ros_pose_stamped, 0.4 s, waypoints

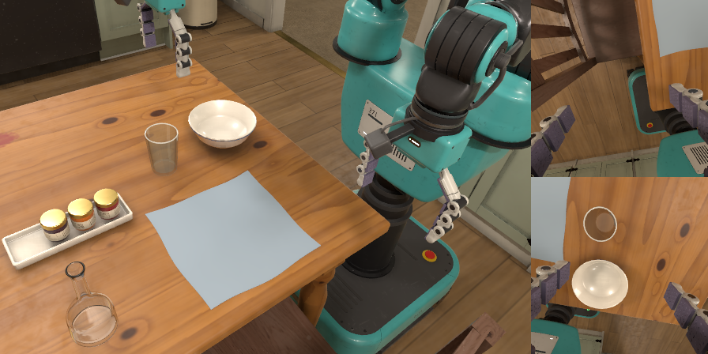R 545 -248 219, 0 0 -100, 0 -100 0, 116. L 446 248 195, 0 0 -100, 0 -100 0, 116. Camera 900 458 657, -49 -54 -68, -79 61 9
right_pose: {position: {x: 0.5448, y: -0.2483, z: 0.2185}, orientation: {x: 1.000, y: 0.000, z: 0.000, w: 0.000}}
right_gripper: {position: 0.1160}
left_pose: {position: {x: 0.4460, y: 0.2480, z: 0.1950}, orientation: {x: -1.000, y: 0.000, z: 0.000, w: 0.000}}
left_gripper: {position: 0.1160}

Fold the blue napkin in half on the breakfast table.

right_pose: {position: {x: 0.5468, y: -0.2262, z: 0.2151}, orientation: {x: 0.998, y: 0.057, z: -0.001, w: 0.000}}
right_gripper: {position: 0.1070}
left_pose: {position: {x: 0.4613, y: 0.2303, z: 0.1926}, orientation: {x: -0.998, y: 0.057, z: 0.001, w: 0.000}}
left_gripper: {position: 0.1070}
